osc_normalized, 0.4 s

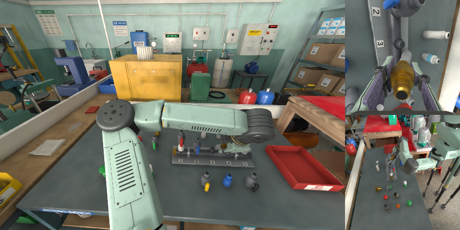R 633 -217 111, 52 -3 -85, 85 -6 52, 33. Base. Camera 245 2 516, 84 1 -54, 2 -100 0

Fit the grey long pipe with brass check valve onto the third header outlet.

[0.032, 0.008, 0.193, 0.081, 0.075, -0.270, 0.66, 0.000, 0.000, 0.000]
